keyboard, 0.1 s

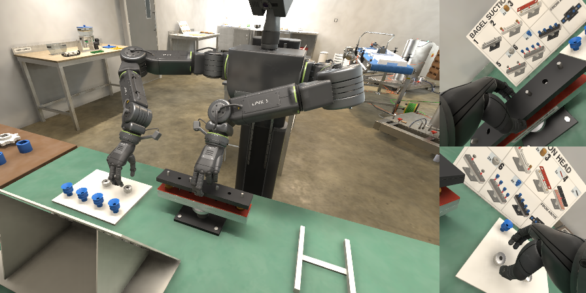R -276 476 599, 0 100 0, -44 0 -90, 41, tips 12 12 104, 20 66 105, 6 66 105, -9 34 55, -18 33 50. L -26 420 509, 0 100 -1, 36 1 93, 44, tips 13 -11 105, 20 -68 105, 5 -68 105, -8 -36 47, -18 -35 43. Base. Camera 537, 2 50 87, 100 -5 0

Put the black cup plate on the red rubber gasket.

L> f2 x15
